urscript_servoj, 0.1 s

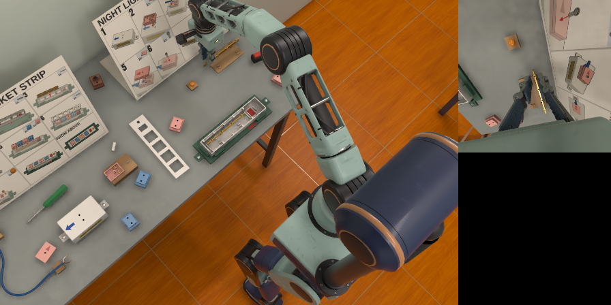R joints 15 62 9 62 -13 56 -93, 659 -135 51, -1 -6 -100, 100 -1 -1, 16. Torso joints 386. Base. Camera 26 489 1467, 23 -29 -93, -69 -72 6
servoj([0.2607, 1.0866, 0.1498, 1.0889, -0.2340, 0.9802, -1.6177])
rq_move(225)
set_torso([0.386])
set_base([0.000, 0.000, 0.0000])

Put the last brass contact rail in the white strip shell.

servoj([0.2578, 1.1004, 0.1456, 1.0963, -0.2389, 0.9524, -1.6115])
set_base([0.000, 0.000, 0.0001])
